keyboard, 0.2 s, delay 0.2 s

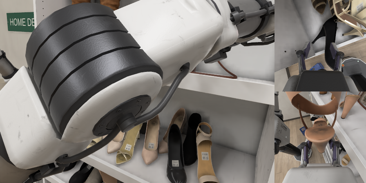R 85 24 478, -60 43 67, 75 -1 67, 48. L -412 388 927, 35 76 54, 55 30 -78, 63. Camera 1630, 2 24 97, 100 -7 0

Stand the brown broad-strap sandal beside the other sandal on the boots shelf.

R> d23 r15 w8 e7 l1 x10 L> d4 f7 s3 k7 q2 j3 z5
